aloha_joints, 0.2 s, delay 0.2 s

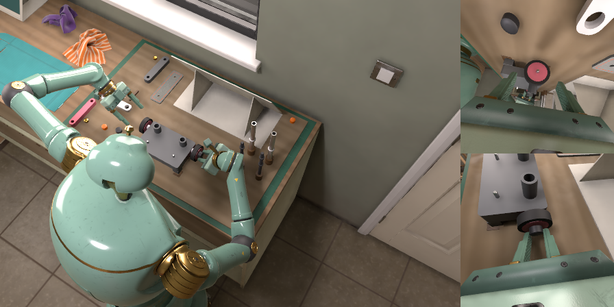R joints 49 7 -51 95 -144 89 103, 452 114 849, -4 72 -69, 94 25 21, 25. L joints 62 102 -76 104 162 -70 -78, 365 427 892, 19 -68 -71, 97 26 1, 80. Torso joints 259. Base. Camera -4 -502 2248, 34 35 -88, 72 -69 0
[1.074, 1.774, -1.325, 1.819, 2.820, -1.216, -1.365, 0.73, 0.862, 0.123, -0.882, 1.660, -2.516, 1.547, 1.796, 0.23, 0.259, 0.000, 0.000, 0.000]

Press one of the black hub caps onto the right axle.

[1.074, 1.775, -1.325, 1.819, 2.821, -1.216, -1.366, 0.73, 0.859, 0.127, -0.882, 1.661, -2.515, 1.546, 1.794, 0.36, 0.259, 0.000, 0.000, -0.001]
